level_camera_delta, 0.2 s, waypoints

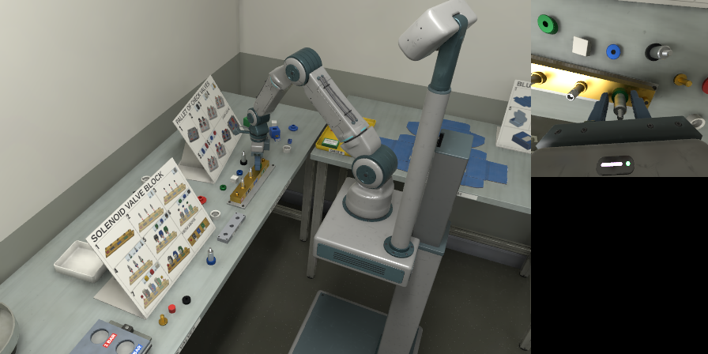R -15 1095 1549, 0 100 0, 9 0 100, 40. Base. Camera 1148, 1 60 80, 100 -1 0

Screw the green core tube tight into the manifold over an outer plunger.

R501500501500437500500 B500500500
